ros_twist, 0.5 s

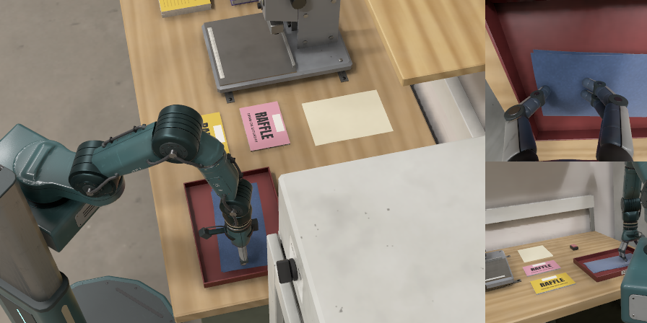R 223 -400 899, 0 0 -100, 70 71 1, 43, tips 0 -29 122, 10 29 123, -10 27 123. Camera -536 -986 2556, 48 35 -81, 55 -84 -4

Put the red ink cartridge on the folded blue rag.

twist: {linear: {x: 0.068, y: -0.020, z: 0.099}, angular: {x: -0.08, y: -0.07, z: 0.00}}
gripper: {position: 0.042}
thumb: {thumb_x: 0.000, thumb_y: 0.002, thumb_z: -0.001}
index: {index_x: 0.000, index_y: 0.002, index_z: -0.001}
middle: {middle_x: 0.000, middle_y: 0.000, middle_z: 0.000}
